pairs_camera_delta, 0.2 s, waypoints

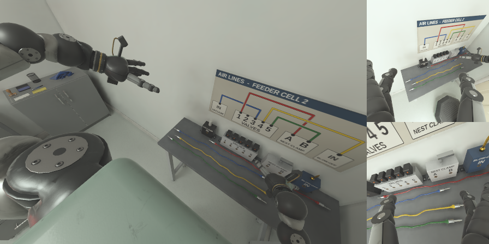R 419 246 607, 39 -5 92, 73 63 -27, 126, tips 0 -75 145, 23 103 129, 0 73 147, -23 103 129. L -128 -159 482, 77 13 62, 42 64 -65, 126, tips 0 74 146, 23 -102 129, 0 -71 147, -23 -102 129. Base. Camera 804, 0 -67 -74

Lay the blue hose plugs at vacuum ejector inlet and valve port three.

R: position x=+3 y=+2 z=+3 rotation rx=-1.1 ry=+1.0 rz=+1.8 grip=-6 thumb thumb_x=+0 thumb_y=+6 thumb_z=+2 index index_x=+0 index_y=-2 index_z=+1 middle middle_x=+0 middle_y=-9 middle_z=+3 ring ring_x=+0 ring_y=-2 ring_z=+1 | L: position x=+6 y=+7 z=+21 rotation rx=-1.1 ry=-4.1 rz=-3.0 grip=-7 thumb thumb_x=+0 thumb_y=-5 thumb_z=+1 index index_x=+0 index_y=+0 index_z=+1 middle middle_x=+0 middle_y=+7 middle_z=+2 ring ring_x=+0 ring_y=+0 ring_z=+1 | base forward=+0 left=+0 turn_left=+0.0
